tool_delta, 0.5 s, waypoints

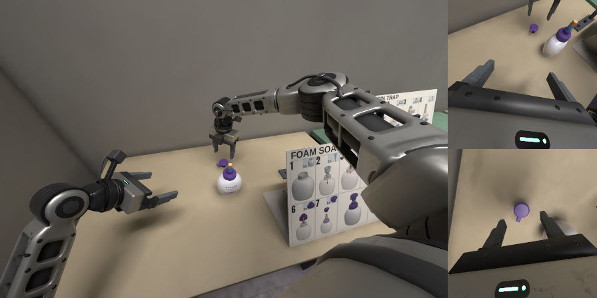R 0 440 480, 1 100 0, 85 -1 -52, 70. L -193 375 267, 43 64 64, 82 1 -57, 110. Base. Head -25 41. Camera 525, 0 66 75, 100 0 0

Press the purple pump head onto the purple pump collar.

R499498559502499499500 L500500500 B500500500
